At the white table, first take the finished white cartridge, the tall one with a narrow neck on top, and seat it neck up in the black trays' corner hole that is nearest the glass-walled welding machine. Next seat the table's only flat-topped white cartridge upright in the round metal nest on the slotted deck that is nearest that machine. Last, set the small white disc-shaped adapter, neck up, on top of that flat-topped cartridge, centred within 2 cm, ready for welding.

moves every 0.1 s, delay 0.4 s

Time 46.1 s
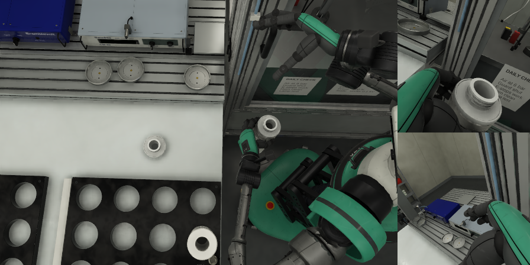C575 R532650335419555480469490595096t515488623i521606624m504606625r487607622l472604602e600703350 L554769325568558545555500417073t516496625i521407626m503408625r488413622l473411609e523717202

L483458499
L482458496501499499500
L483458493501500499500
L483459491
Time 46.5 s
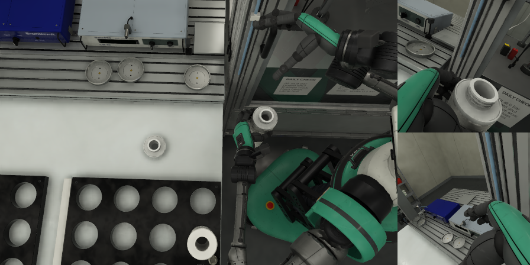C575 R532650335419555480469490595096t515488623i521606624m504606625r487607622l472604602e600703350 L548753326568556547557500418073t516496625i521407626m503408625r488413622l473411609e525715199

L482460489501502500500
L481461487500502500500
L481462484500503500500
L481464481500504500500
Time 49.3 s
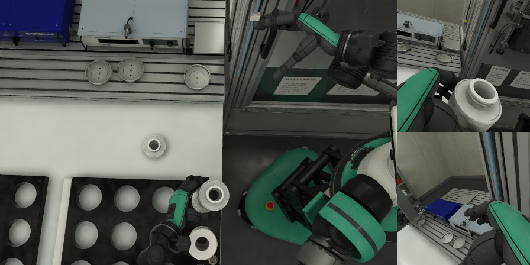C575 R532650335419555480469490595096t515488623i521606624m504606625r487607622l472604602e600703350 L502722265576562518522502402073t515496625i521407626m503408625r488413622l473411609e537713186

L501498501
hold
hold
hold
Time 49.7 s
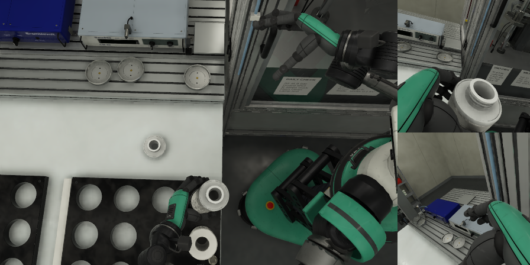C575 R532650335419555480469490595096t515488623i521606624m504606625r487607622l472604602e600703350 L502722265576563518522501403073t515496625i521407626m503408625r488413622l473411609e537713186

L498503501
L496507501500500501500
L497508501
L499507501
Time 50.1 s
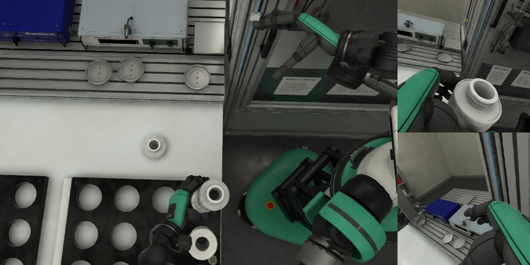C575 R532650335419555480469490595096t515488623i521606624m504606625r487607622l472604602e600703350 L502722265576563518522501403073t515496625i521407626m503408625r488413622l473411609e537713186

L504504501
L508501501
L509499501t502467496m501511499r499502500e504504496
L506499501500500499500
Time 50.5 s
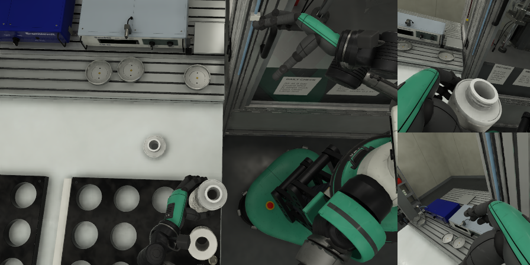C575 R532650335419555480469490595096t515488623i521606624m504606625r487607622l472604602e600703350 L501725265575564518522501403073t515496625i521407626m503408625r488413622l473411609e537713186

L498500500501500496500
L490503498501500494500
L486504497502500493500
L485504496502500493500
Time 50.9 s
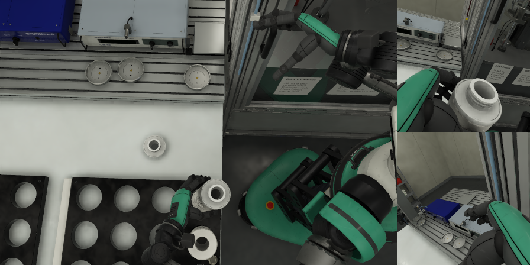C575 R532650335419555480469490595096t515488623i521606624m504606625r487607622l472604602e600703350 L504726266575563518522501403073t515496625i521407626m503408625r487413622l473411609e538714185

L488504497501500495500
L492505498
L496503499500500499500
hold
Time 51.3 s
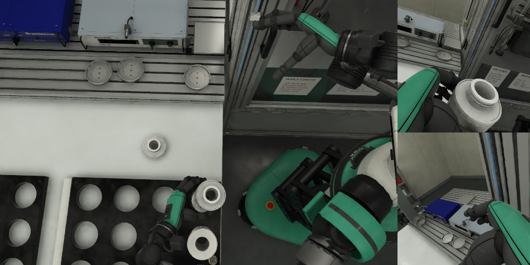C575 R532650335419555480469490595096t515488623i521606624m504606625r487607622l472604602e600703350 L499727265581555519522501403073t515496625i521407626m503408625r487413622l473411609e535713188

hold
hold
L500503500500500499500
L499508500
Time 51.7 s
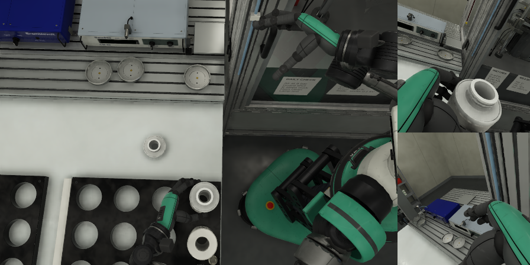C575 R532650335419555480469490595096t515488623i521606624m504606625r487607622l472604602e600703350 L496729264583553519523501403073t514496625i521407626m503408625r487413622l473411609e533713189

L499511500500500498500
L499509499
L500505499
hold
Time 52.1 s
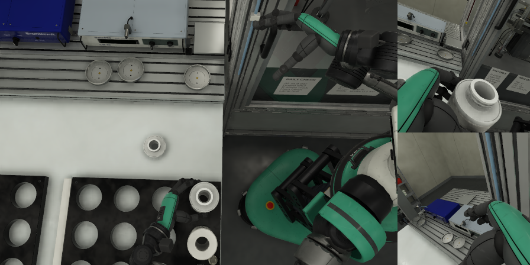C575 R532650335419555480469490595096t515488623i521606624m504606625r487607622l472604602e600703350 L496731264583552519522500403073t514496625i521407626m503408625r487413622l473411609e533713190

hold
hold
Lt502475498i500515501m501508499r500501500
Lt501491500i500505501m500503500l500499500
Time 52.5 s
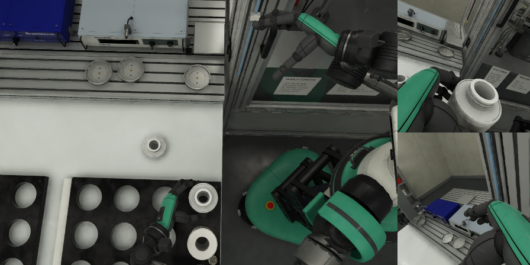C575 R532650335419555480469490595096t515488623i521606624m504606625r487607622l472604602e600703350 L496734264584551519522500403073t514496625i521407626m503408625r487413622l473411609e533713190

Lt500501500i500499500m500499500r500499500
Lt500501500i500499500m500499500r500499500l500499500
Lt500501500i500498500m500498500r500498500l500498499
Lt501501500i500498500m500498500r500497500l500498499
Lt501507500i500495500m500495500r500492500l500493497
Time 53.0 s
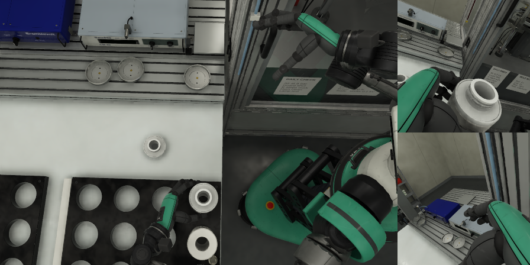C575 R532650335419555480469490595096t515488623i521606624m504606625r487607622l472604602e600703350 L496734264584551519522500403075t514497624i521406626m503407625r487413622l473411609e533713190

Lt501512499i500491499m500490500r500485500l499487495
Lt501512499m501490500r501488500l499489495
Lr501493500
Lr501495500l499493497
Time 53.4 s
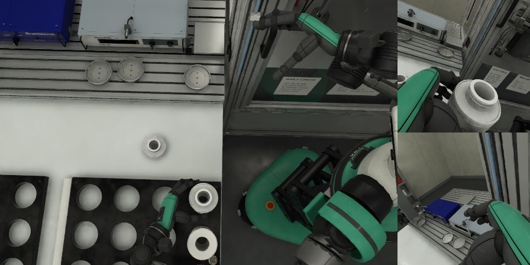C575 R532650335419555480469490595096t515488623i521606624m504606625r487607622l472604602e600703350 L496733264584551519522500403080t514499624i521403626m503405625r487410622l474412609e533713190

Li500499500m500499500r500497500l499494497
Ll499494497
hold
hold
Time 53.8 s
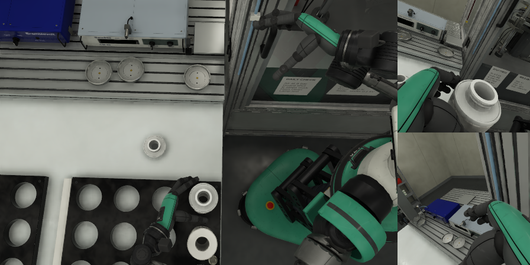C575 R532650335419555480469490595096t515488623i521606624m504606625r487607622l472604602e600703350 L496733264584551519522500403096t515512623i521395624m504394625r487396622l473403606e533713190

hold
hold
hold
hold
hold
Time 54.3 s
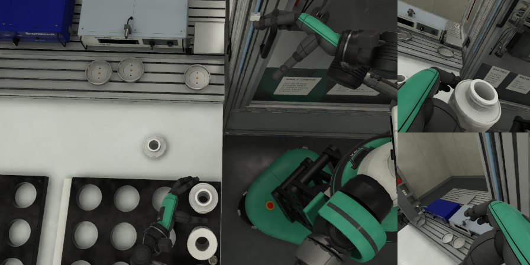C575 R532650335419555480469490595096t515488623i521606624m504606625r487607622l472604602e600703350 L496733264584551519522500403096t515513623i521395625m504394625r487393622l472396602e533713190

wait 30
L500498500
L498489500
L495478498500499500500
L490470490500495502500
L487468481499491504500
L487475468499489504500
L489484457499490503500
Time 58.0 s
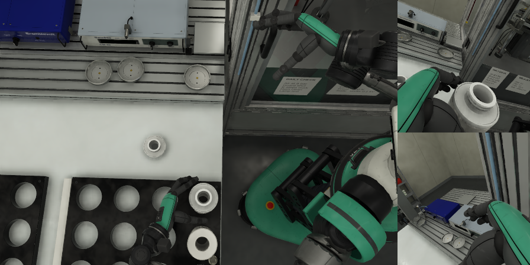C575 R532650335419555480469490595096t515488623i521606624m504606625r487607622l472604602e600703350 L495730264584551520523500403096t515513623i521395625m504394625r487393622l472396602e533713190

L491490452499490502500
L494490452499490501500e515505488
L496490453500490500500e514506490
L497491457500490500500
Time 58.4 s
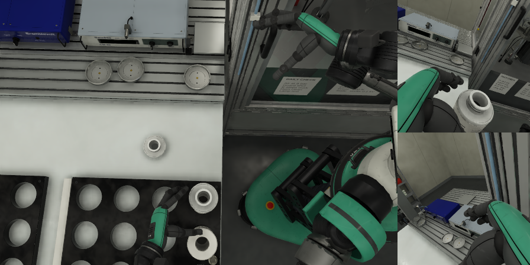C575 R532650335419555480469490595096t515488623i521606624m504606625r487607622l472604602e600703350 L490719254578556530535500406096t515513623i521395625m504394625r487393622l472396602e535713188

L499495467500491500500
L501497478499492500500
L502499489499495500500
L501499496
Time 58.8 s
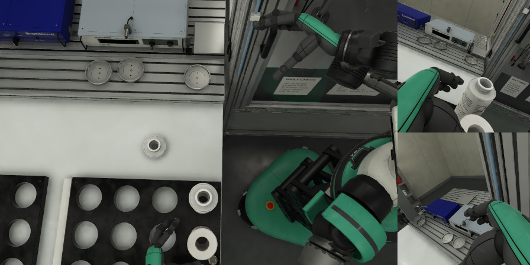C575 R532650335419555480469490595096t515488623i521606624m504606625r487607622l472604602e600703350 L486715234571557541549500413096t515513623i521395625m504394625r487393622l472396602e541714183

L500500500
hold
hold
hold
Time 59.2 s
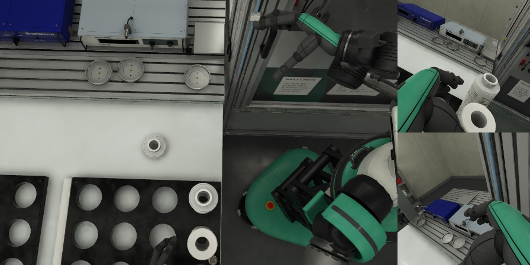C575 R532650335419555480469490595096t515488623i521606624m504606625r487607622l472604602e600703350 L486714226567557547558500418096t515513623i521395625m504394625r487393622l472396602e546715180

hold
hold
hold
hold
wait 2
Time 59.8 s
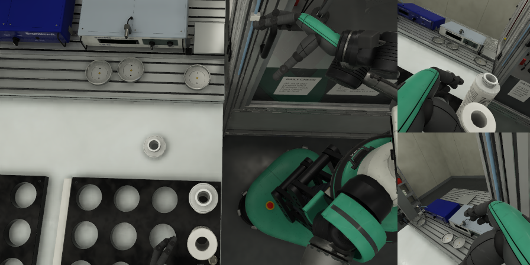C575 R532650335419555480469490595096t515488623i521606624m504606625r487607622l472604602e600703350 L486714226567557547558500418096t515513623i521395625m504394625r487393622l472396602e546715180

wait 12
L504511505
L509524509
L513530510
L514530510
L513529510
L512526509
L510521507
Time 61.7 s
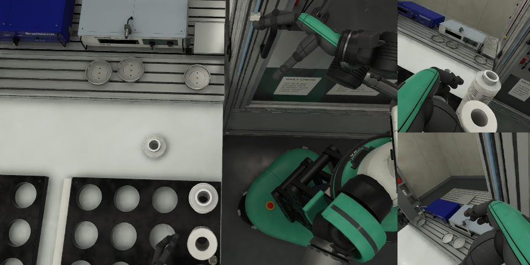C575 R532650335419555480469490595096t515488623i521606624m504606625r487607622l472604602e600703350 L488719228567557547558500418096t515513623i521395625m504394625r487393622l472396602e549716178

L508515505
L504508503
hold
hold
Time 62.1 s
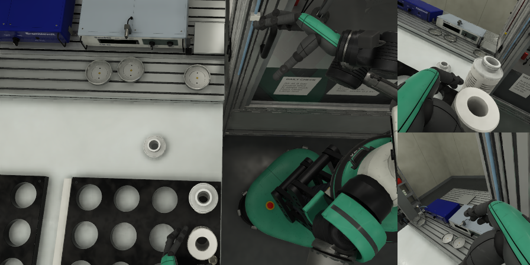C575 R532650335419555480469490595096t515488623i521606624m504606625r487607622l472604602e600703350 L494731232567557547557500418096t515513623i521395625m504394625r487393622l472396602e556718175

hold
hold
hold
hold
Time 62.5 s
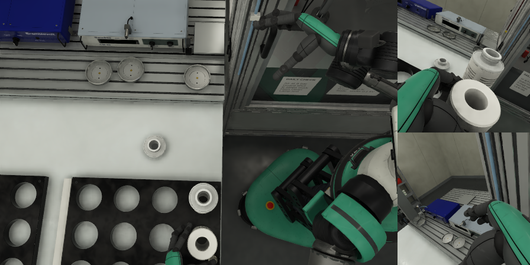C575 R532650335419555480469490595096t515488623i521606624m504606625r487607622l472604602e600703350 L496736234567557547557500418096t515513623i521395625m504394625r487393622l472396602e558719174

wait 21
Lt500493502i500502501m500501500r500501500l500501501
Lt500487502i500508501m500507500r500507500l500505503
Lt500484501i500512501m500512500r500512500l500508504
Lt499488500i500511500m500512500r500511500l500508504
Lt499503500i500510500m500512500r500511500l500508504
Li500497500m500512500r500511500l500508503
Lt501484501i500502501m500499500r500503500l500503501
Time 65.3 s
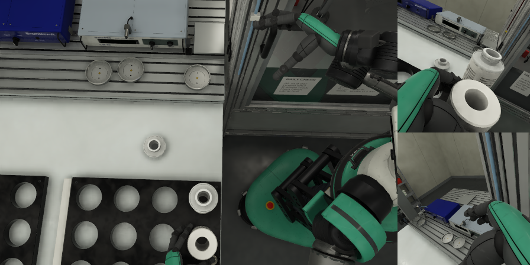C575 R532650335419555480469490595096t515488623i521606624m504606625r487607622l472604602e600703350 L496736234567557547558500418088t516503625i521402626m504398625r487398622l472399604e558719174

Lt502465499i500509501m500498500
Lt502456494i500519500m500503499
Lt501462494i500521500m500510499r500506500
Lt501465495i499523500m500512499
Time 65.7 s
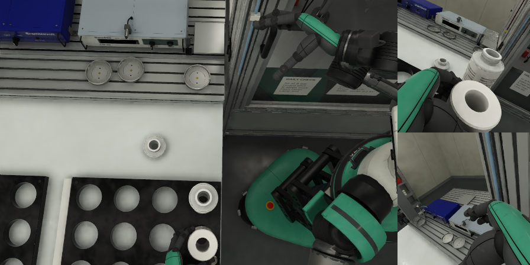C575 R532650335419555480469490595096t515488623i521606624m504606625r487607622l472604602e600703350 L496736234567557547558500418081t515505624i521406626m504411626r487413622l472410609e558719174

Lt501466495
Lr501507500
hold
L501494500
L501487500
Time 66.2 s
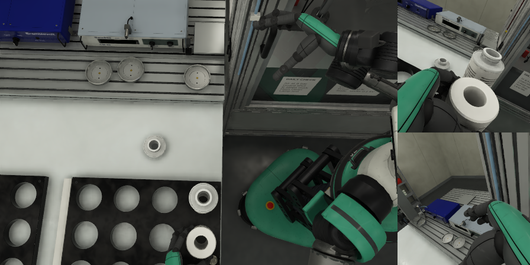C575 R532650335419555480469490595096t515488623i521606624m504606625r487607622l472604602e600703350 L496736234567557547557500418075t516496625i521405625m504406625r487410622l472409608e558719174

L500481500
L500476500
L500475500
L501478500
L501485500
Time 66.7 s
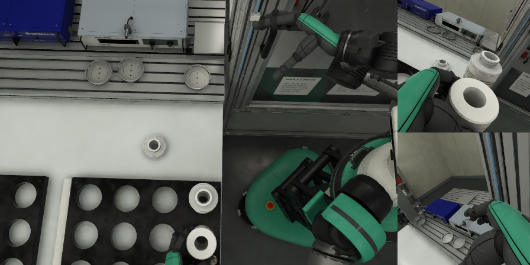C575 R532650335419555480469490595096t515488623i521606624m504606625r487607622l472604602e600703350 L496733234567557547558500418075t515496625i520406625m503406625r487411622l472409608e558719174

hold
hold
hold
L487497504500500501500
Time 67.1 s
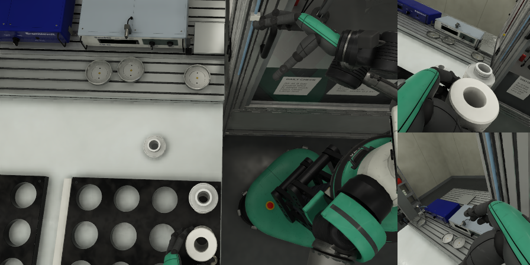C575 R532650335419555480469490595096t515488623i521606624m504606625r487607622l472604602e600703350 L496723234567558547558500418075t515496625i520406625m503406625r487411622l472409608e556717175

L473495509
L463496518499500502500
L459498527499501502500
L462498535499502502500
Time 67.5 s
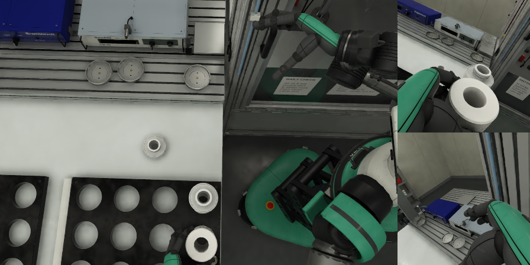C575 R532650335419555480469490595096t515488623i521606624m504606625r487607622l472604602e600703350 L495723234567557547558500418075t515496625i520406625m503406625r487411622l472409608e556717175

L467498541499501502500
L474497545499500502500
L480496548
L486496550499499501500
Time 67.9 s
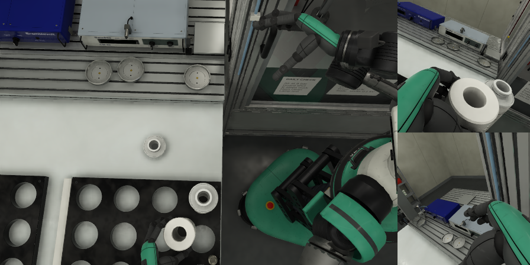C575 R532650335419555480469490595096t515488623i521606624m504606625r487607622l472604602e600703350 L478722244566560545556500417075t515496625i520406625m503406625r487411622l472409608e538713185

L490496552499498501500
L494496552499498502500t500464495m501510500
L498495552500498502500
L502494553500497501500
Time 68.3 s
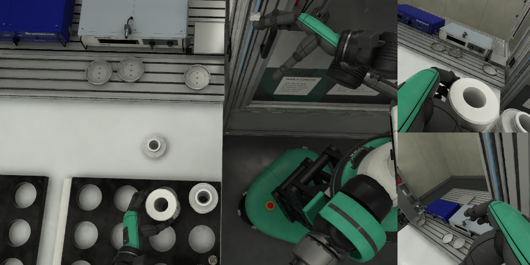C575 R532650335419555480469490595096t515488623i521606624m504606625r487607622l472604602e600703350 L469721262566561544556500417075t515496625i520406625m503406625r487411622l472409608e529712194

L504494553500497501500
L507495552500497501500
Re500500501 L509495552499496501500e492494516
L510494551499496501500
